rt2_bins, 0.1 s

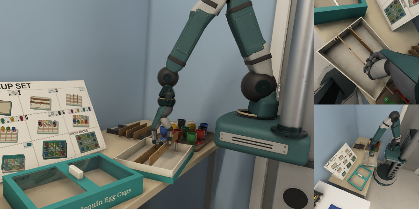R 302 144 75, -59 -14 -79, 77 18 -61, 0, tips 19 57 117, 24 62 98, 4 69 105. Base. Camera -95 908 354, 52 -84 -16, -84 -53 6

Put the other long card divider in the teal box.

0 128 128 128 128 128 128 255 128 128 128 128 128 128 128 128 128 128 128 128
